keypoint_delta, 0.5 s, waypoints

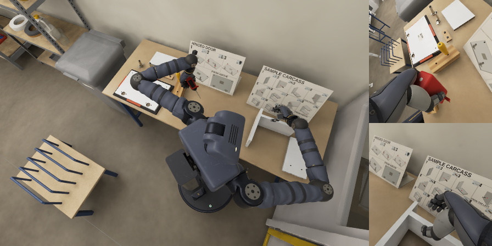R 427 1099 509, -37 91 19, 30 -7 95, 49, tips 15 15 124, 21 79 125, 4 79 125, -12 80 121, -28 81 109. L -75 1039 741, 36 92 -17, 89 -39 -22, 27, tips 40 -28 121, 17 -75 125, 3 -65 124, -12 -62 121, -27 -67 109. Base. Camera 1282, -10 91 40, 99 11 0

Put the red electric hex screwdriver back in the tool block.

R500500500499500495501499504t500500500i500500500m499500500l500500500 L422495510407538570430499575t493460481i503531491m501510496r500500500l500500500 B500500500
